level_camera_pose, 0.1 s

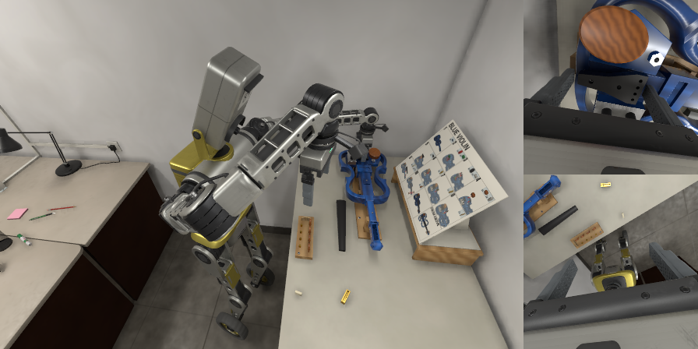R 94 437 448, 0 100 0, -47 0 -88, 110. L 438 821 1048, 0 100 1, -18 1 -98, 104. Base. Camera 931, -6 66 75, 100 9 0
R524609362500600500453500412110 L610705512500600501482501402104 B500500500

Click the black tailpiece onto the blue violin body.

L610705512500600501482501402105
